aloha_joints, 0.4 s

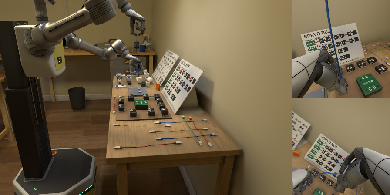R joints 102 52 -65 119 78 -95 89, 596 -53 1205, 0 0 -100, 100 -1 0, 0, tips 18 40 123, 20 62 124, 7 49 68, -11 47 61. L joints 53 40 -57 127 32 -80 95, 593 6 951, 2 -43 -90, -100 1 -2, 0, tips 18 -40 122, 19 -63 123, 7 -47 72, -11 -44 63. Torso joints 679. Base. Camera 483 -1322 1285, 12 93 -35, 99 -13 1
[0.926, 0.707, -0.997, 2.222, 0.555, -1.394, 1.656, 0.00, 0.018, -0.040, 0.122, 0.019, -0.063, 0.123, 0.007, -0.047, 0.072, -0.011, -0.044, 0.063, 1.786, 0.913, -1.131, 2.083, 1.366, -1.660, 1.550, 0.00, 0.018, 0.040, 0.123, 0.020, 0.062, 0.124, 0.007, 0.049, 0.068, -0.011, 0.047, 0.061, 0.679, 0.000, 0.000, 0.000]

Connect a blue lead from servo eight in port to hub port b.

[0.969, 0.767, -0.945, 2.257, 0.662, -1.435, 1.631, 0.00, 0.021, -0.067, 0.109, 0.024, -0.038, 0.108, 0.007, -0.048, 0.069, -0.011, -0.045, 0.061, 1.721, 0.967, -1.110, 2.134, 1.339, -1.599, 1.571, 0.00, 0.024, 0.061, 0.113, 0.023, 0.043, 0.112, 0.007, 0.049, 0.068, -0.011, 0.046, 0.061, 0.679, 0.000, 0.000, 0.000]
